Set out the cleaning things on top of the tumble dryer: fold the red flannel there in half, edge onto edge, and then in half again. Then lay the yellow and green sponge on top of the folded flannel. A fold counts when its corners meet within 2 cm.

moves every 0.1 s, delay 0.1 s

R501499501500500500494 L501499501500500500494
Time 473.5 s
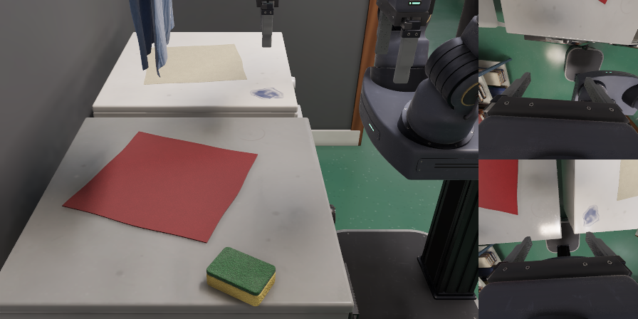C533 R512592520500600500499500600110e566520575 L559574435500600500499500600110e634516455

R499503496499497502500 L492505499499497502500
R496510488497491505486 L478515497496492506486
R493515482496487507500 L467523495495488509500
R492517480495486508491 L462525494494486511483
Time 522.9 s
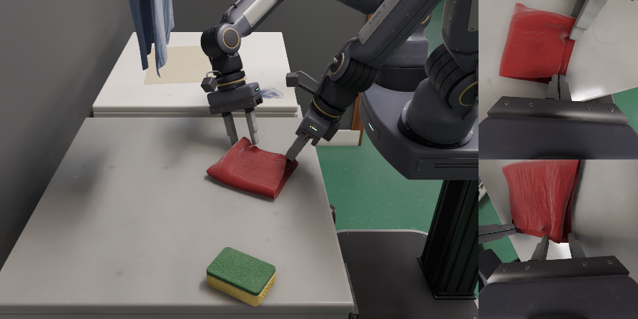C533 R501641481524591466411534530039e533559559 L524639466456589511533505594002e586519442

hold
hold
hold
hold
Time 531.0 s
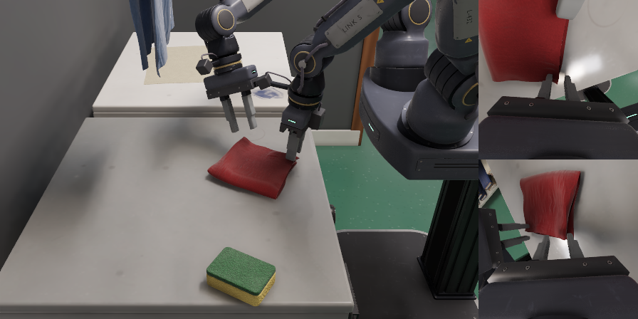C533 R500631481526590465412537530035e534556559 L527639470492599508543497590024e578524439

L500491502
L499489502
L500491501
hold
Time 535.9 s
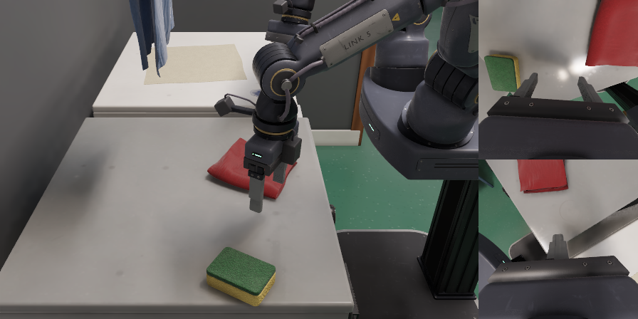C533 R523616515481591464411500546000e571519590 L510627415497600503547499588082e579531427

L484504452498501498500
L485508454
L487511460
R501499501 L489512466
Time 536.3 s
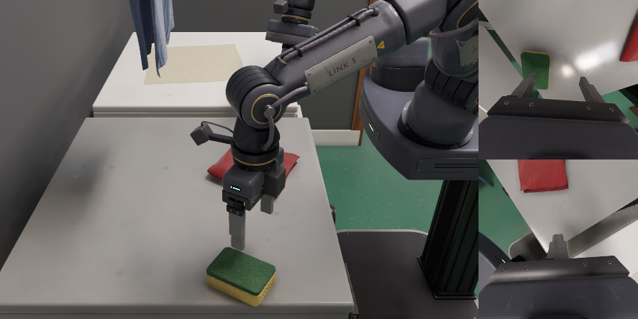C533 R523616515482591464411500545000e571519590 L503628395500600501548499588088e571541420

L491510473
R501499501 L495505485
hold
hold
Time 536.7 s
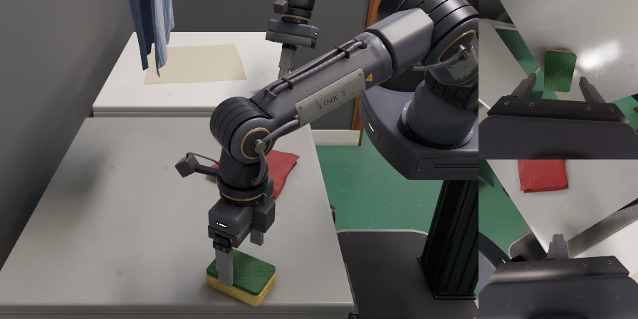C533 R523616515482592464411500545000e571519590 L499633383500600501548499588088e566550416

hold
L501499501
hold
L501505501
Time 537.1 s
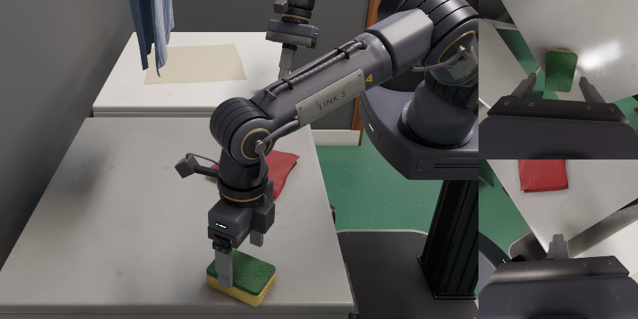C533 R523616515482592464411500545000e571519590 L499633383500600500548500588088e566550417

L501516502e498509495
L501522502
L501520501
L501512502
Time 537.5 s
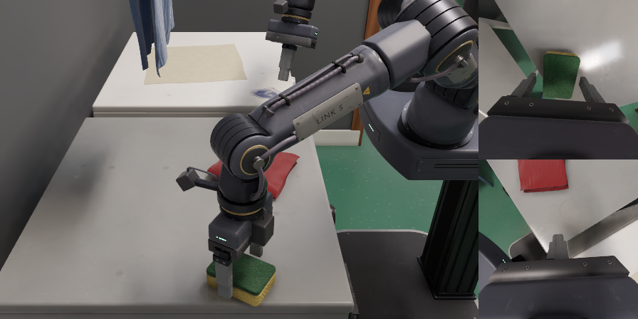C533 R523616515482592464411500545000e571519590 L499640383500600500548500588088e566553415

L501505502
L501500501
hold
L501499500500500500497
L501498501500500500496
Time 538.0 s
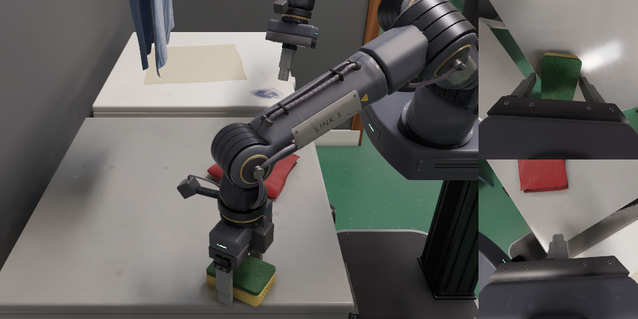C533 R523616515482591464411500545000e571519590 L499642383500600500548500588088e565554415

L501498501
hold
L501499501500500500497
hold
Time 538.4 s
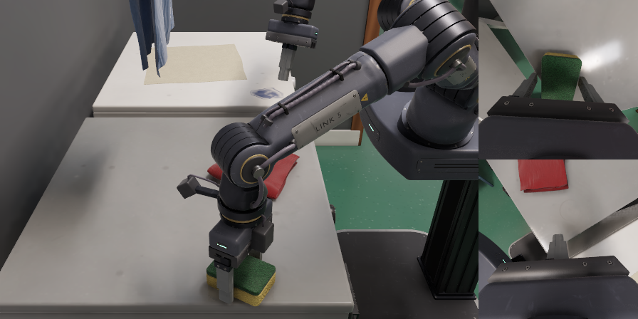C533 R523616515482592464411500545000e571519590 L499642383500600500548500588081e565554415

L501499501500500500497
hold
L501499501499500500497
hold
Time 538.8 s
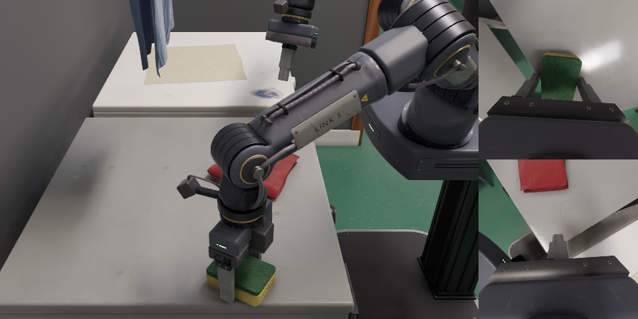C533 R523616515482592464411500545000e571519590 L499642383500600500548500588075e565554415

L501498501500500500497
L501498500
L501499500500500500497
hold
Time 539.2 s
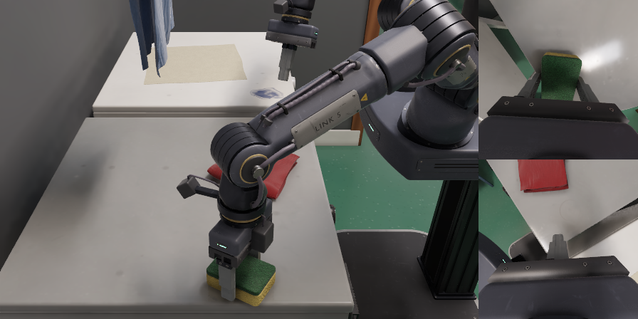C533 R523616515482592464411500545000e571519590 L499642383500600500548500588069e565554415

L501499501500500500497
hold
L501499501500500500497
hold
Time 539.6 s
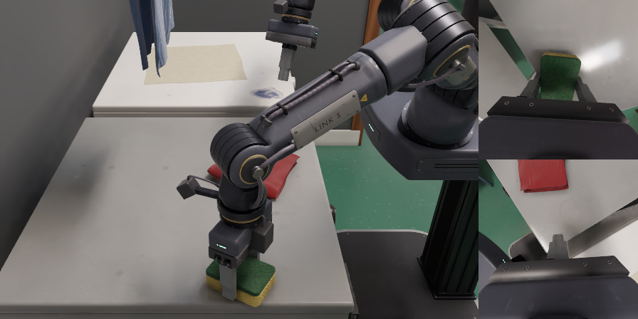C533 R523616515482592464411500545000e571519590 L499642383500600500548500588063e565554415

L501499501500500500497
hold
L501499501500500500497
hold
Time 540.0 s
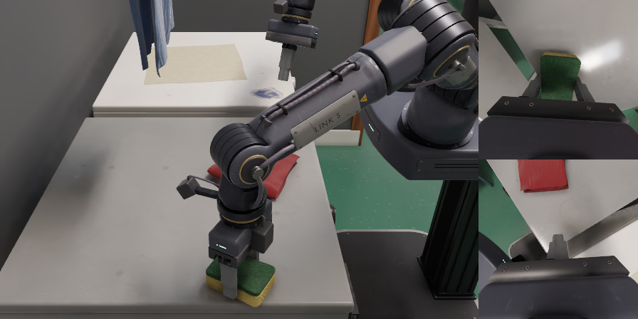C533 R523616515482592464411500545000e571519590 L499642383500600500548499588059e565555415

L501499501500500500497
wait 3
L501499501499500501497
L501498501499500501496
L501498501500500500500
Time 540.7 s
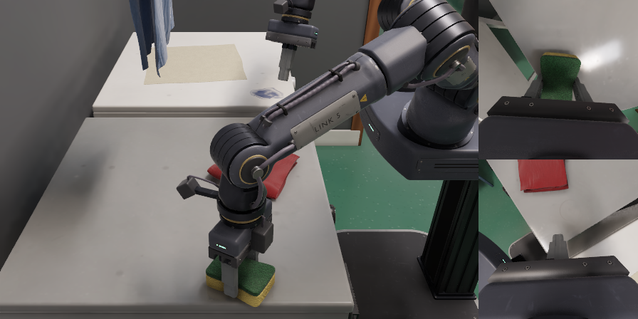C533 R523616515482592464411500545000e571519590 L499642383500600500548500588056e565554415

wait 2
L501499501
hold
R501499501500500500520 L501497501
L501488501
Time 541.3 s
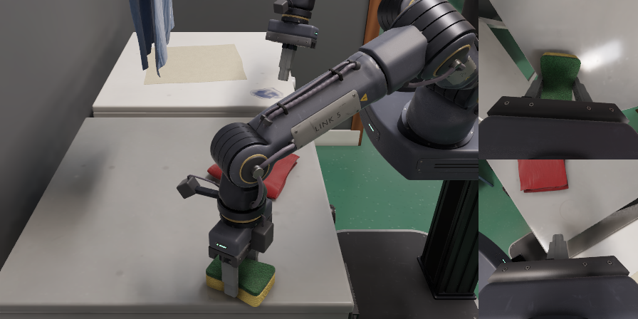C533 R523616515482592464411500545000e571519590 L499642383500600500548500588055e565554415

R501499501500500500540 L501477502
L501468508
R501500501500500500540 L502467517
R501500501500500500532 L503476532
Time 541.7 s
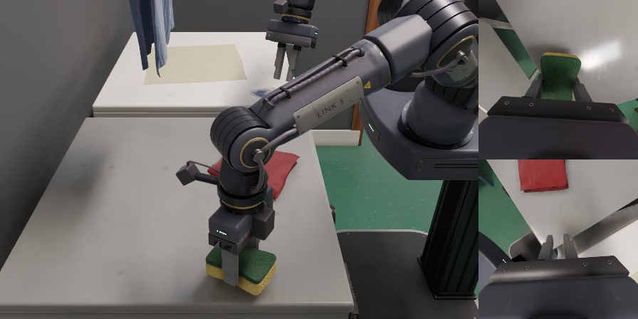C533 R523616515482592464411500545028e571519590 L499635384500600500548500588055e566550416

L505488546500499500500
L505496553
L505497553
L505498554
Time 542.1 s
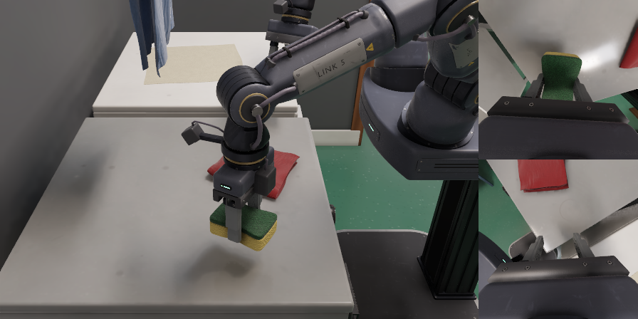C533 R523616515482592464411500545060e571519590 L500628401500600500547500588055e570540422

L506498554e504487512
L505498553500499500500
L505497554
L505497555
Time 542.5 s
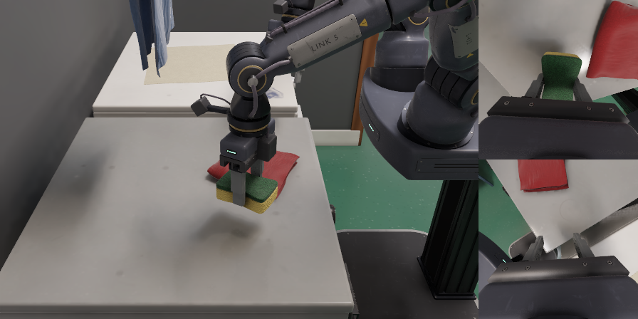C533 R523616515482592464411500545060e571519590 L502628423500600499547500588055e572534428

L505497555501499500500
L505498553
L506498552
L505499551
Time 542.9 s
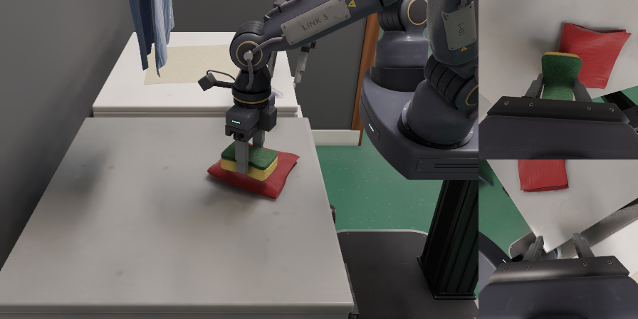C533 R523616515482592464411500545060e571519590 L503627446500600500546500589055e571530435

L505502548500499500500
L504512534
L502521518
L501523507
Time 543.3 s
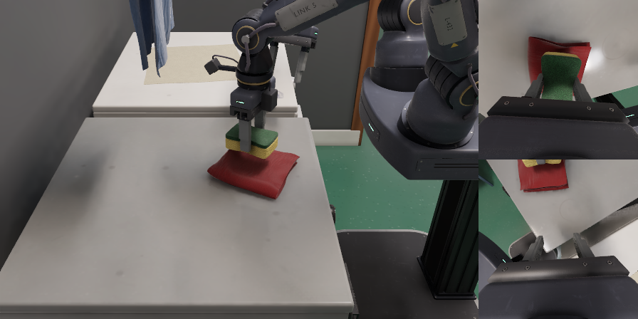C533 R523616515482592464411500545060e571519590 L505629464500600499545500589055e567529441

R501499500 L501518502
L501510501
hold
hold
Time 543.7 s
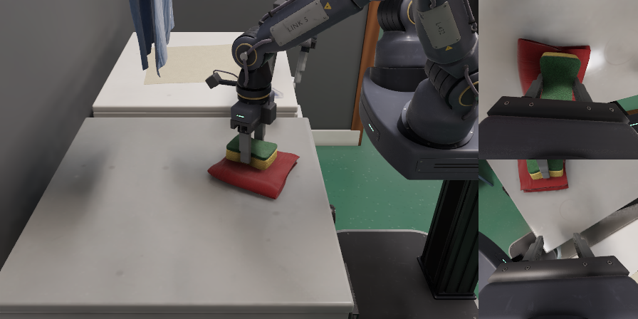C533 R523616515482592464411500545060e571519590 L505637466500600500545500589055e562532441

hold
L502499500500500500517
L502499500500500500529
L502498500
L501495500
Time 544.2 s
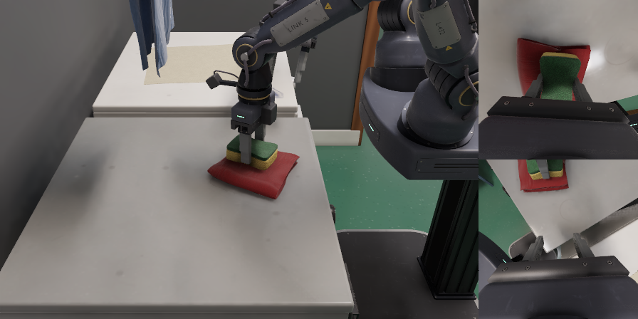C533 R523616515482592464411500545060e571519590 L505637466500600500545500589055e562532441

L501486500e506497496
L501477500
L504468498
L510465496500501501500
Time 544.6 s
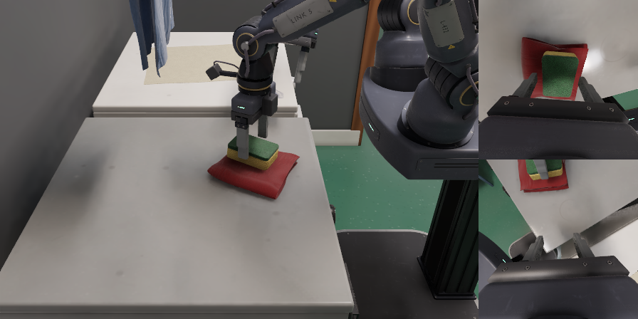C533 R523616515482592464411500545060e571519590 L505630466500600500545500589084e565530440

L521469490501500502500
L531478484501500502500
L538484481501500502500
L540487480501500502500
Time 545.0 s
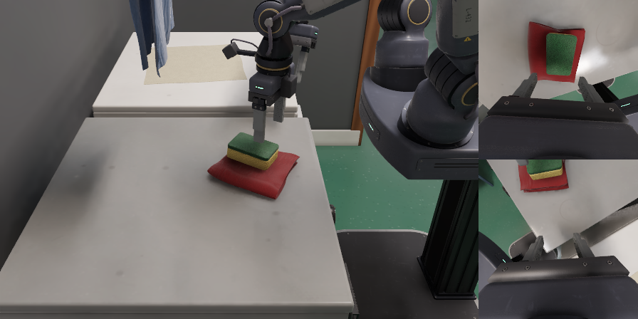C533 R523616515482592464411500545060e571519590 L514619461498600501545500589084e579523440

L539489481501500502500
L536490482501500502500
L530491485501500501500
L524493488501500501500
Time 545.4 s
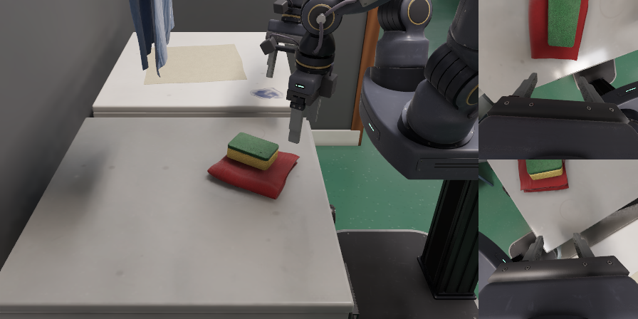C533 R523616515482592464411500545060e571519590 L530615453494600502545500589084e598516442

L514496494
L505498498
L501499500
hold
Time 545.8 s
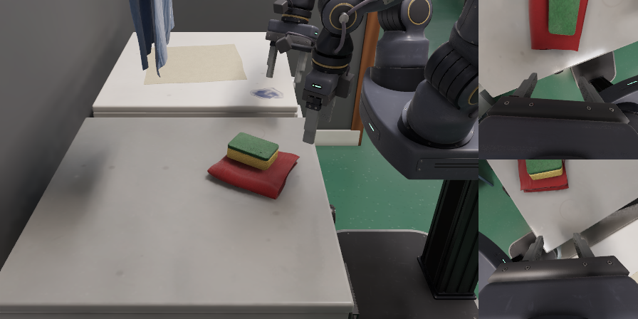C533 R523616515482592464411500545060e570519590 L535613451494600503545500589084e606515445

hold
hold
hold
hold
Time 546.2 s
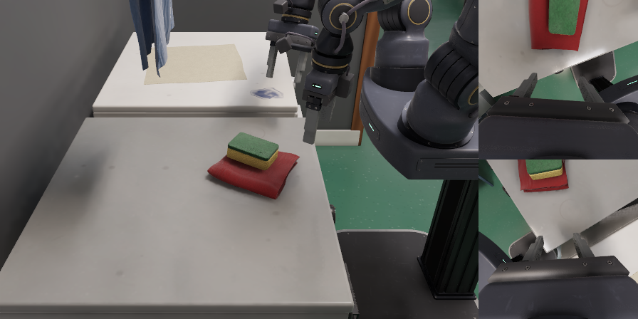C533 R523616515482592464411500545060e571519590 L535613450494600503545500589084e606515445

hold
hold
hold
hold
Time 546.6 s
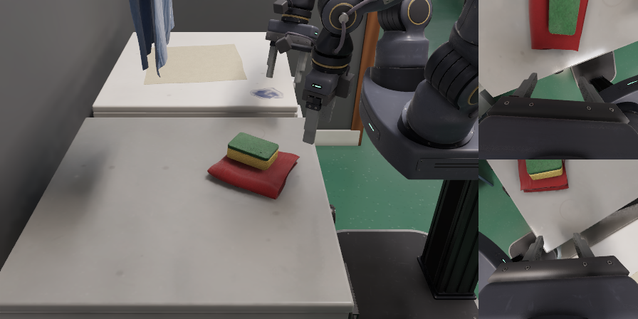C533 R523616515482592464411500545060e571519590 L535613450494600503545500589084e606515445

done
